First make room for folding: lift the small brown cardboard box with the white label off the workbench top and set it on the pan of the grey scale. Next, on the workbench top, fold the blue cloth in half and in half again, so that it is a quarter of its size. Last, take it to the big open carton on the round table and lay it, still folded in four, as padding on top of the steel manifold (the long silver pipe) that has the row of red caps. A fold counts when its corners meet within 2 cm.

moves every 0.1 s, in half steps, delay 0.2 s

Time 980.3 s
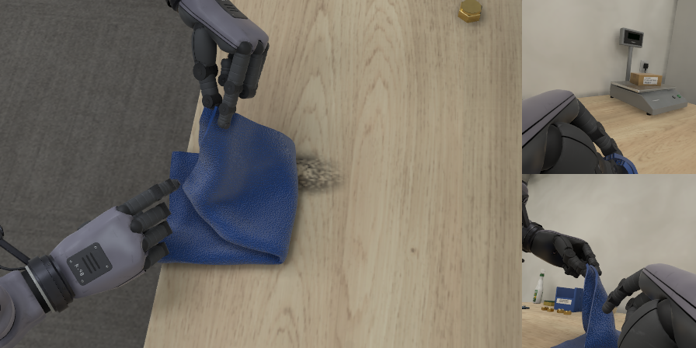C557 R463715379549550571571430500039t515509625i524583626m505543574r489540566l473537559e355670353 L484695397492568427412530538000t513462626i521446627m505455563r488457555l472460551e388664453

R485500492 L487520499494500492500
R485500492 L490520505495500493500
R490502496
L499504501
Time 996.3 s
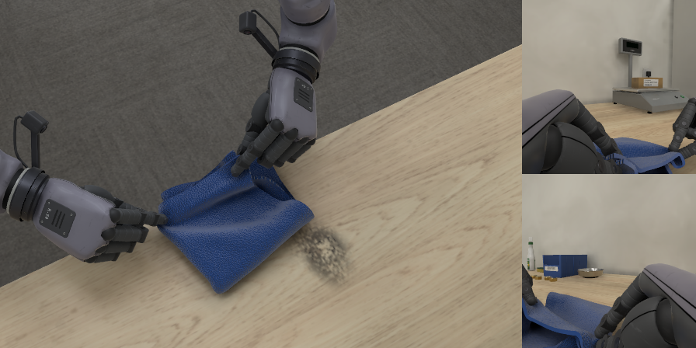C560 R474673332574564518556454431000t513539625i521551626m505545563r488543556l472540550e397620407 L502668351445564447471545584000t513461626i521446627m505455563r488457555l472460551e490622466

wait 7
R501502504 L502502502
R500504510 L503504506
R501506514 L503504507
R501506514 L503502507
R500506512 L505502507
R500504512 L505502507
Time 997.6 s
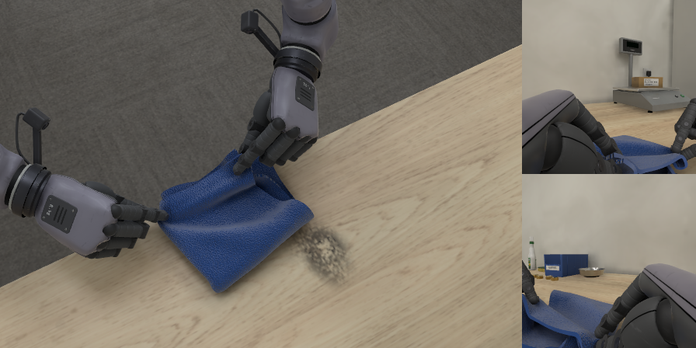C560 R474673334574564518556455431000t513539625i521551626m505545563r488543556l472540550e397620408 L502669352445564447471545584000t513461626i521446627m505455563r488457555l472460551e490623466

R500504508
R501502504 L500502502
hold
hold
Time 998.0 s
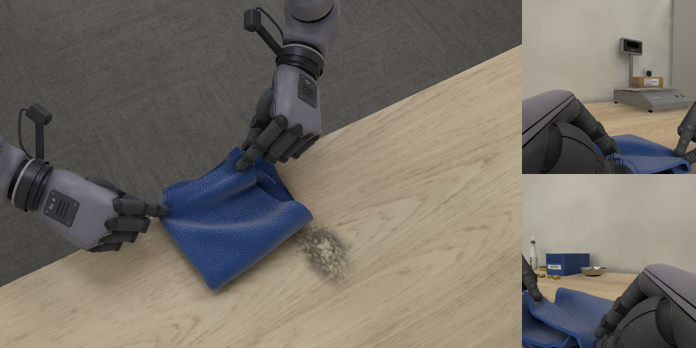C560 R474674336574564518556455431000t513539625i521551626m505545563r488543556l472540550e397621410 L503669353445564447471545584000t513461626i521446627m505455563r488457555l472460551e491623467

hold
hold
R507484495 L507486497
R515468491 L517472491
R520458488 L522464488
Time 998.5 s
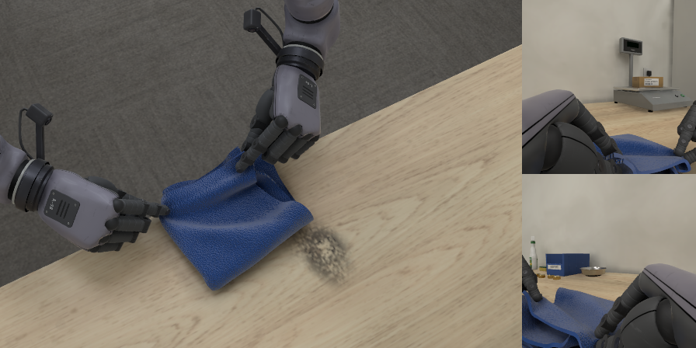C560 R474674336574564518556455431000t513539625i521551626m505545563r488543556l472540550e397621410 L503669353445564447471545584000t513461626i521446627m505455563r488457555l472460551e491623467

R518458488 L520466488
R518458486 L518468488
R520460486 L520468486
R521460484 L521466484
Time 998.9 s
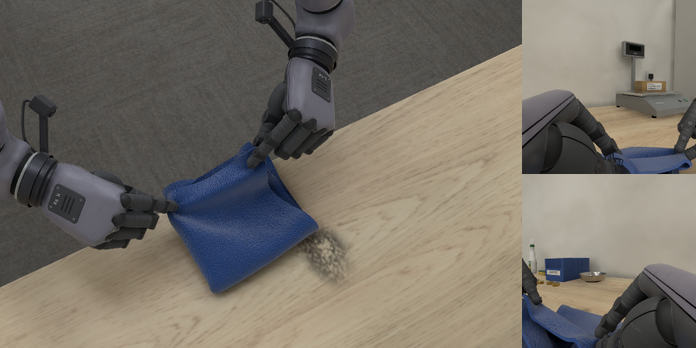C560 R478666334574564518556455431000t513539625i521551626m505545563r488543556l472540550e398622411 L507662351445564447471545584000t513461626i521446627m505455563r488457555l472460551e492623466

R521462484 L519466484
R519462480 L519470482
R521464480 L521472480
R522466478 L522472478
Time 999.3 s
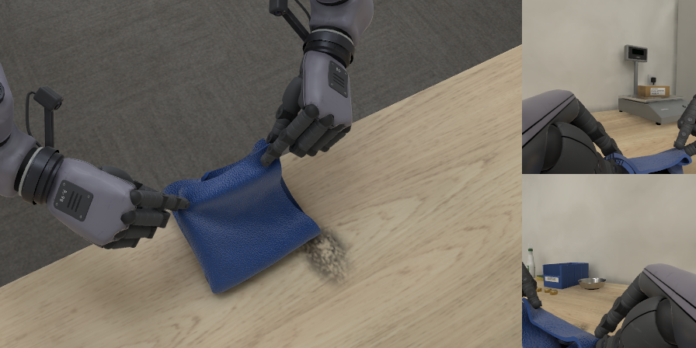C560 R482658331574564518556454431000t513539625i521551626m505545563r488543556l472540550e401621410 L511655348445564447471545584000t513461626i521446627m505455563r488457555l472460551e494622464

R524468475 L520472478
R522468474 L520474478
R522468474 L520474476
R520468476 L518472476
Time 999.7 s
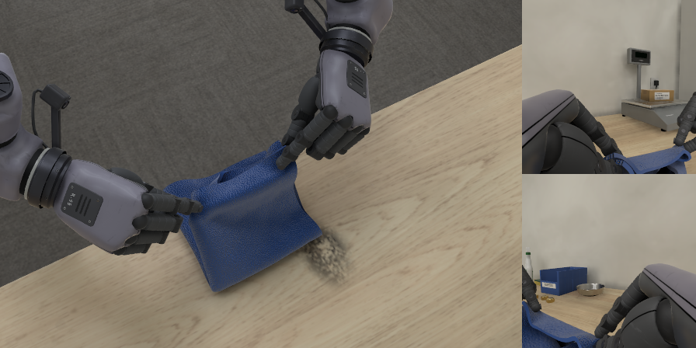C560 R487651326574564518556455431000t513539625i521551626m505545563r488543556l472540550e405619407 L515650343445564447471545584000t513461626i521446627m505455563r488457555l472460551e497621460

R520466474 L518470476
R519466472 L516470477
R516470475 L514472479
R509478484 L508482486
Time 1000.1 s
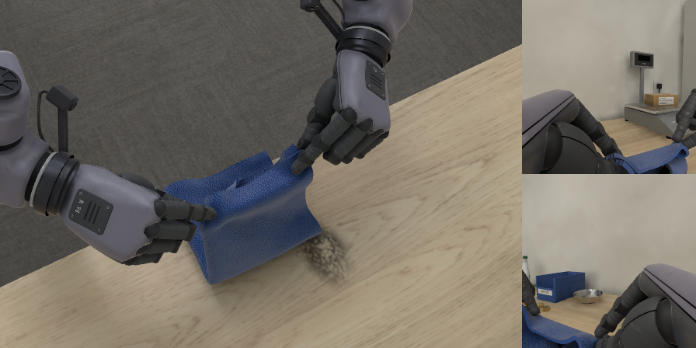C560 R491644320574564518556455431000t513539625i521551626m505545563r488543556l472540550e409617402 L519644338445564447471545584000t513461626i521446627m505455563r488457555l472460551e500619455

hold
R500500500
hold
hold
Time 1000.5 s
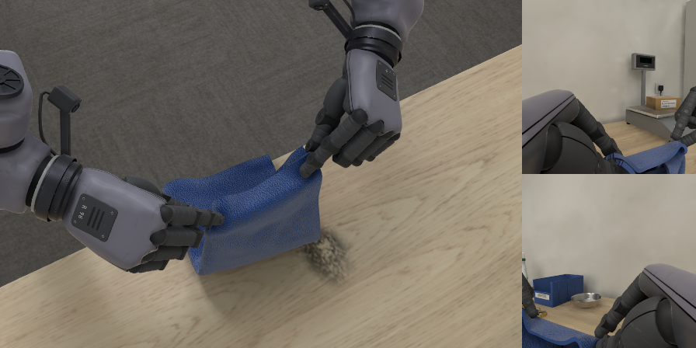C560 R492641318574564518556455431000t513539625i521551626m505545563r488543556l472540550e411615399 L521641336445564447471545584000t513461626i521446627m505455563r488457555l472460551e502617452

hold
R505496493 L503494493
R510490486 L508490488
R513486481 L511486482
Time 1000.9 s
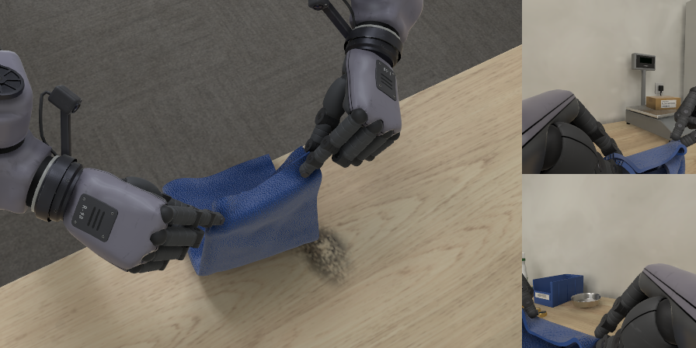C560 R492641318574564518556455431000t513539625i521551626m505545563r488543556l472540550e411615399 L521641336445564447471545584000t513461626i521446627m505455563r488457555l472460551e502617452

R511488482 L511490484
R511492482 L509492484
R513492481 L511490484
R512492479 L511492482
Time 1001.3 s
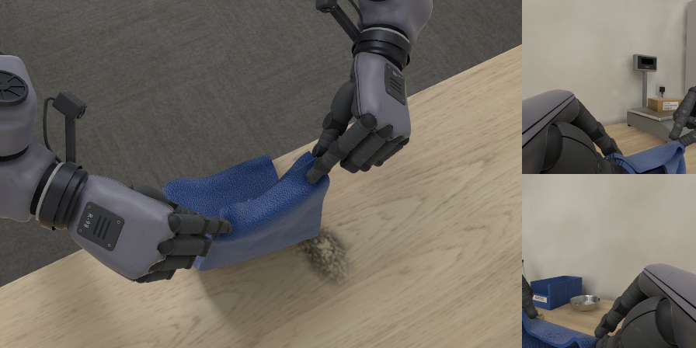C560 R495639314574564518556455431000t513539625i521551626m505545563r488543556l472540550e414612396 L522639333445564447471545584000t513461626i521446627m505455563r488457555l472460551e504616450

R512494479 L511494484
R512496479 L511496482
R513494481 L511496484
R506498489 L506496489
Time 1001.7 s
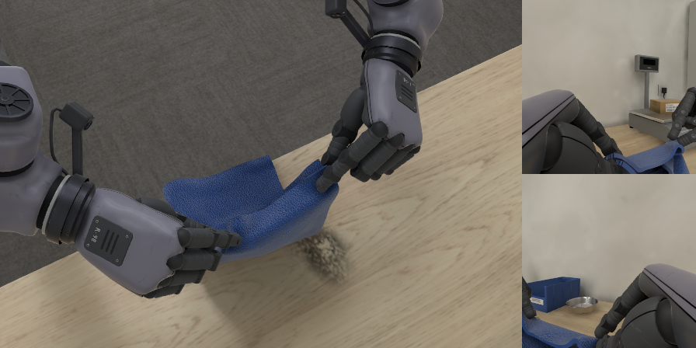C560 R497637310574564518556454431000t513539625i521551626m505545563r488543556l472540550e416609391 L525637329445564447471545584000t513461626i521446627m505455563r488457555l472460551e506613446

hold
R498502500
L500500500
hold
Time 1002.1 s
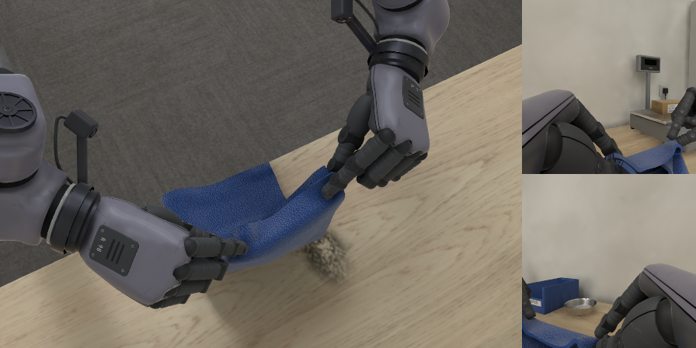C560 R498637308574564518556454431000t513539625i521551626m505545563r488543556l472540550e418606389 L526637327445564447471545584000t513461626i521446627m505455563r488457555l472460551e508612444

hold
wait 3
R496512499 L499512496
R492526500 L497522494
R488532502 L493528497
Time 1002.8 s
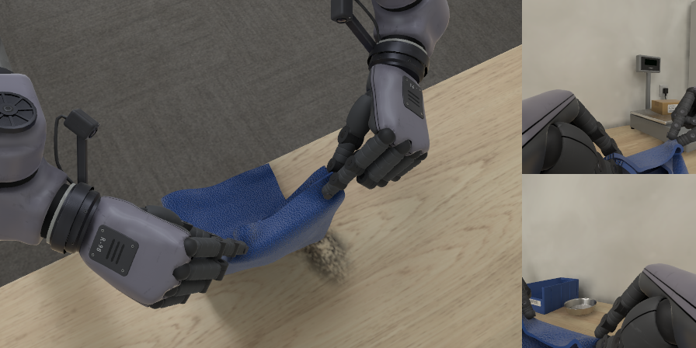C560 R498637308574564518556454431000t513539625i521551626m505545563r488543556l472540550e418606389 L526637327445564447471545584000t513461626i521446627m505455563r488457555l472460551e508612444

R487530507 L489528504
R486526513 L486526511
R483524517 L485522515
R482520522 L485516519
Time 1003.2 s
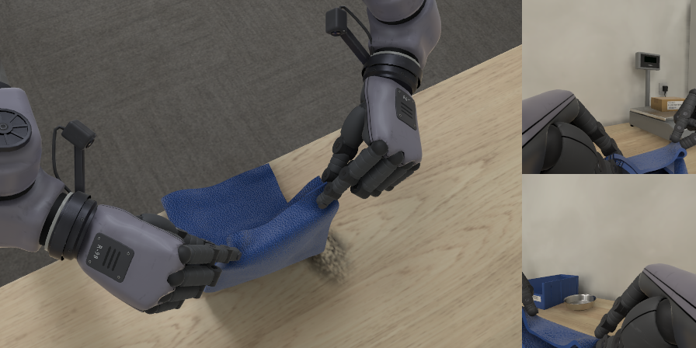C560 R497642308574564518556454431000t513539625i521551626m505545563r488543556l472540550e416606388 L525642327445564447471545584000t513461626i521446627m505455563r488457555l472460551e508611444

R482518522 L484516521
R482518524 L484516521
R484516523 L485518519
R484516523 L486516521
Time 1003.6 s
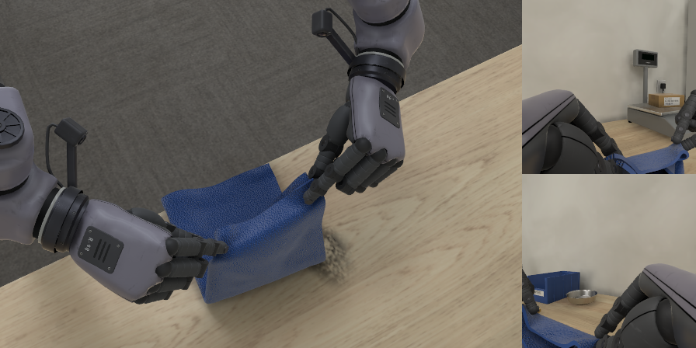C560 R493647312574565518556454431000t513539625i521551626m505545563r488543556l472540550e413610392 L521646330445564447471545584000t513461626i521446627m505455563r488457555l472460551e505614447

R482516524 L486516521
R482516526 L484516521
R484514523 L486514521
R491508516 L490508514
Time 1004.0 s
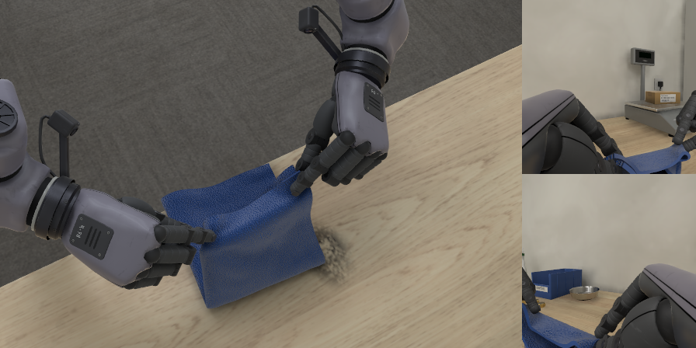C560 R490650317574565518556455431000t513539625i521551626m505545563r488543556l472540550e410614397 L518649335445564447471545584000t513461626i521446627m505455563r488457555l472460551e502617451

hold
hold
hold
hold
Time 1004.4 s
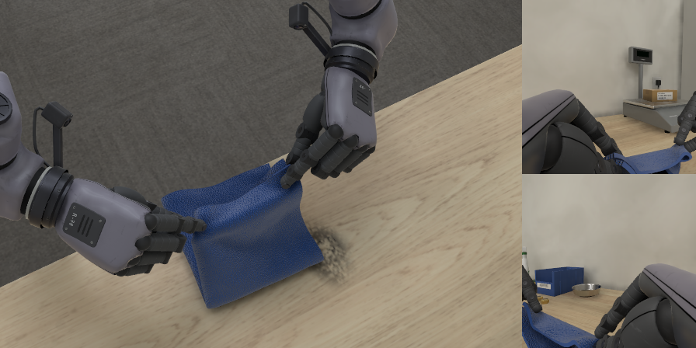C560 R487652321574565518556455431000t513539625i521551626m505545563r488543556l472540550e407616401 L516651338445564447471545584000t513461626i521446627m505455563r488457555l472460551e500618454

hold
R495506507 L495506507
R488514514 L489510516
R485518519 L486514521
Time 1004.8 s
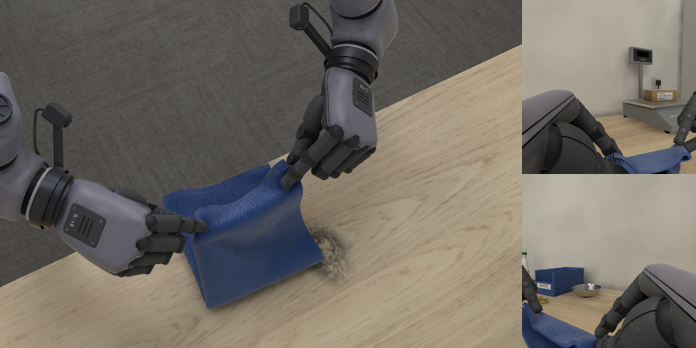C560 R487652321574564518556454431000t513539625i521551626m505545563r488543556l472540550e407616400 L516651337445564447471545584000t513461626i521446627m505455563r488457555l472460551e500618454

R485518519 L486512521
R489516516 L487512519
R489518518 L485514519
R489520518 L487514519
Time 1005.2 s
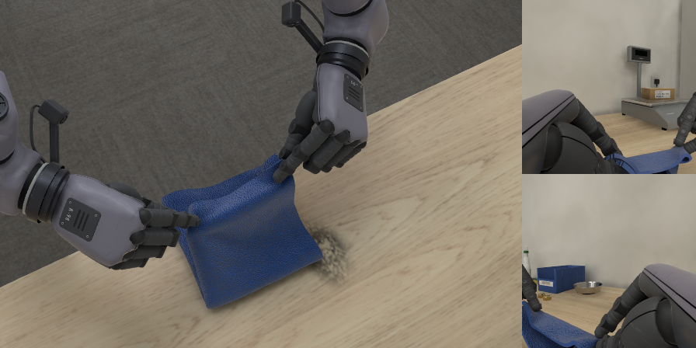C560 R485655324574565518556454431000t513539625i521551626m505545563r488543556l472540550e405618403 L514653341445564447471545584000t513461626i521446627m505455563r488457555l472460551e498620457

R488520514 L489516518
R488522514 L489516518
R490520514 L489518518
R490520514 L489516516
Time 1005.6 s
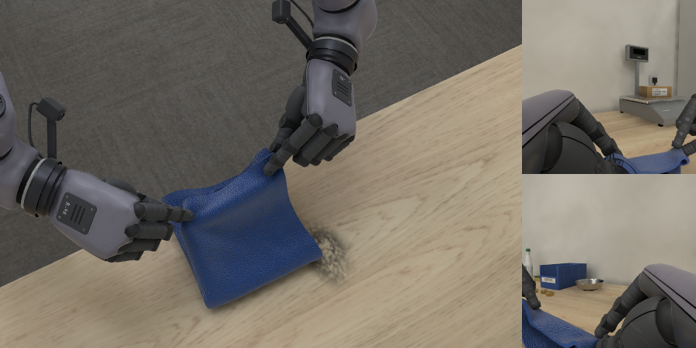C560 R483659327574565518556454431000t513539625i521551626m505545563r488543556l472540550e403619406 L511656345445564447471545584000t513461626i521446627m505455563r488457555l472460551e495621461

R490520514 L491516516
R494514509 L492512512
hold
hold
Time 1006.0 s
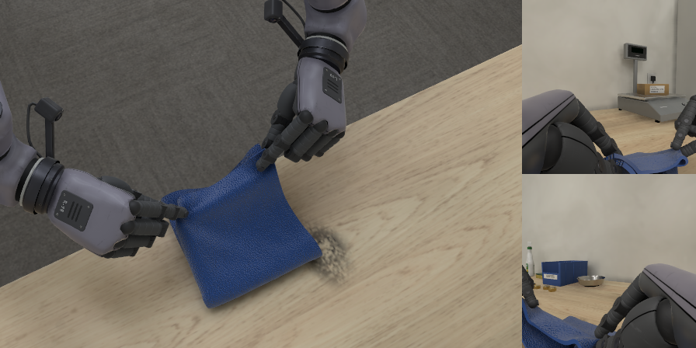C560 R481663330574564518556454431000t513539625i521551626m505545563r488543556l472540550e401620408 L509660348445564447471545584000t513461626i521446627m505455563r488457555l472460551e493622464

hold
hold
R499502504 L499502504
R497506507 L496502509
R498508509 L494504511
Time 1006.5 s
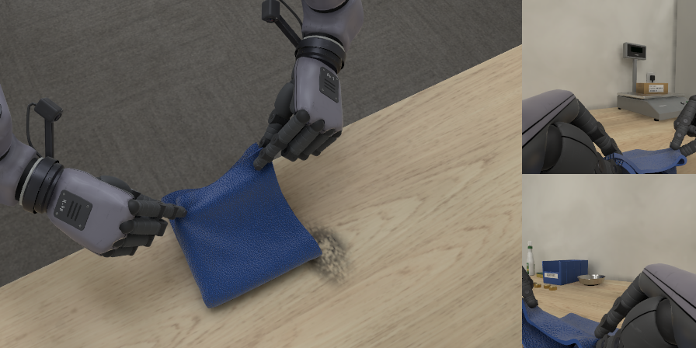C560 R481664331574564518556454431000t513539625i521551626m505545563r488543556l472540550e401620408 L509660349445564447471545584000t513461626i521446627m505455563r488457555l472460551e493622465

R498508509 L494504511
L497502507
hold
hold
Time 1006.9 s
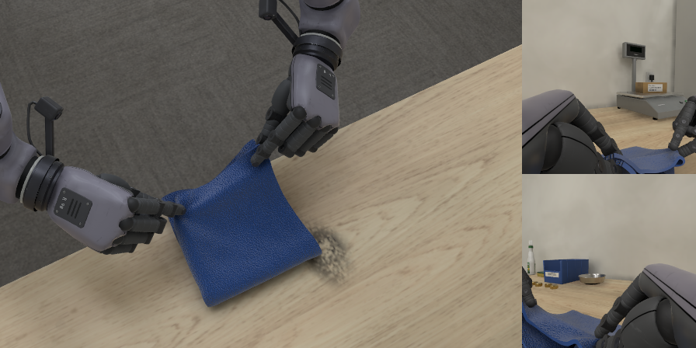C560 R480665332574564518556455431000t513539625i521551626m505545563r488543556l472540550e400621409 L508661351445564447471545584000t513461626i521446627m505455563r488457555l472460551e492623466

hold
R498502500t503512496i499489496m500500501r500499501l500500501
R496506501t503502498i500499499m500499505r500498504l500499504
R492506500t502490499i501515501m500498508r500497509l500500506
R489506498t503487499i502519501m500500506r500499507l501498507
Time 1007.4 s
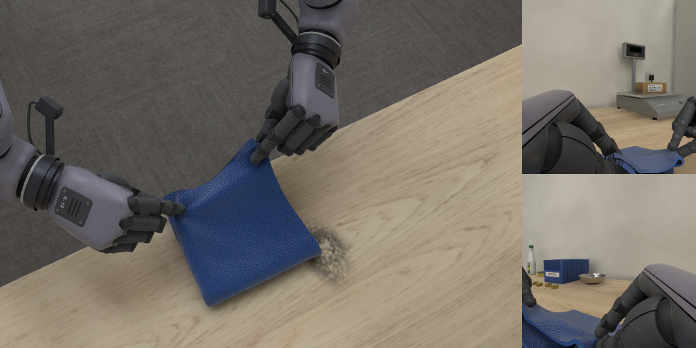C560 R480665332574564518556454431000t513539625i521551626m505545563r488543556l472540551e400621410 L508661351445564447471545584000t513461626i521446627m505455563r488457555l472460551e492623467

R487504496t502487500i502521500m500500506r500499506l501498505
R484502493t501493500i501507498m500500505
R480500490t500498500i500500499
R475496488r500500501l500500501
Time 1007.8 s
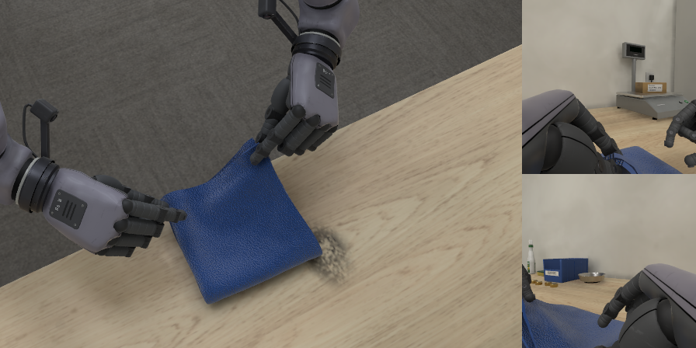C560 R478666332574564518556455431013t515527624i522568627m505544571r489541564l473538558e399621409 L508661351445564447471545584000t513461626i521446627m505455563r488457555l472460551e492623467

R475494488
R478492490
R484494493
hold
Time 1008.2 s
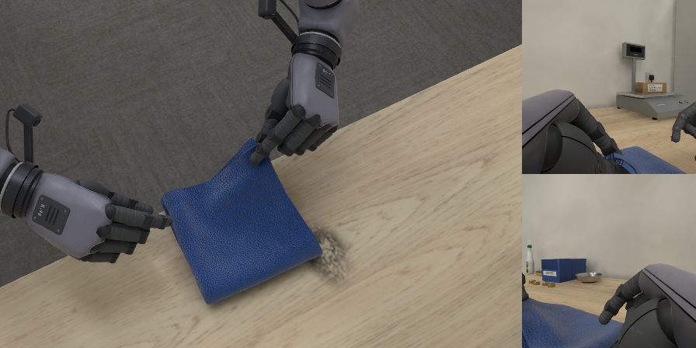C560 R474666330574564518556454431015t515525624i522568626m505543574r489540566l473537560e396620407 L508661351445564447471545584000t513461626i521446627m505455563r488457555l472460551e492623467

hold
hold
L504510501
L510518500
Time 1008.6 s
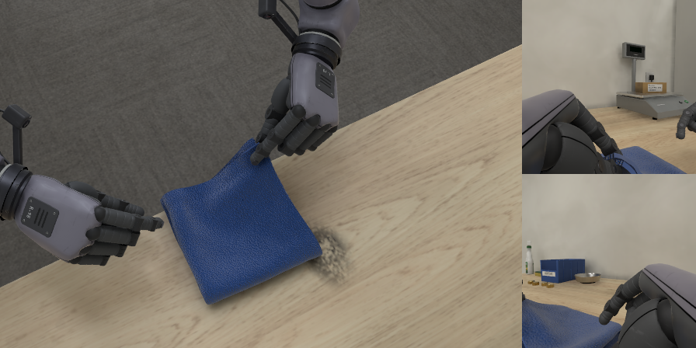C560 R472665329574564518556454431015t515525624i522568626m505543574r489540566l473538560e394620407 L508661351445564447471545584000t513461626i521446627m505455563r488457555l472460551e492623467

L514524501
L513524502
L511524504
L511524506
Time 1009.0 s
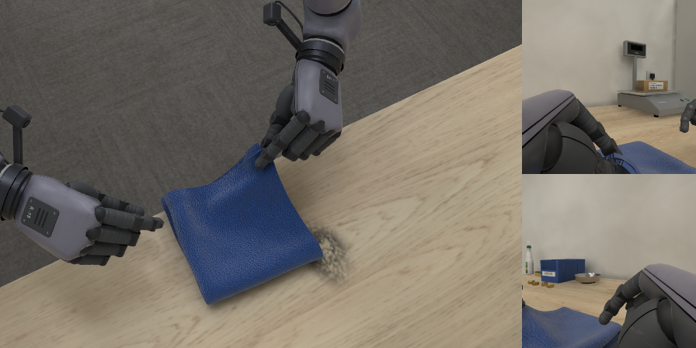C560 R472665329574564518556454431015t515525624i522568626m505543574r489540566l473538560e394620407 L510665351445564447471545584000t513461626i521446627m505455563r488457555l472460551e494623466

L511524504
L509524502
L507516503
hold
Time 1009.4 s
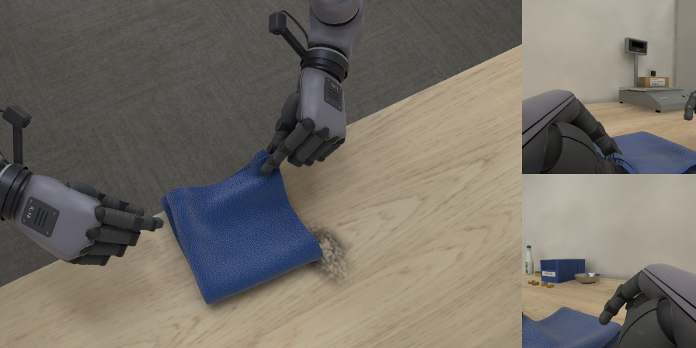C560 R472665329574564518556454431015t515525624i522568626m505543574r489540566l473538560e394620407 L512670352445564447471545584000t513461626i521446627m505455563r488457555l472460551e498623466

hold
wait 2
R498500502 L498500502 B501499500
R500500508 L498500509 B504499500
R496500513 L496500513 B506498500
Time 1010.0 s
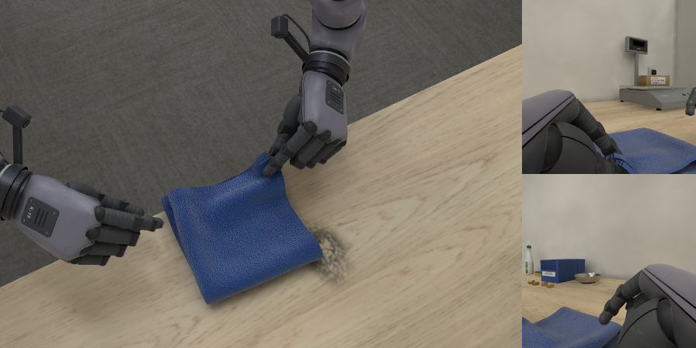C560 R472665329574564518556454431015t515525624i522568626m505543574r489540566l473538560e394620407 L512671352445564447471545584000t513461626i521446627m505455563r488457555l472460551e500623466

R497500517 L497498517 B509497500
R496500523 L498498521 B511497500
R495500525 L495500525 B513496500
R497500529 L495500529 B514496500
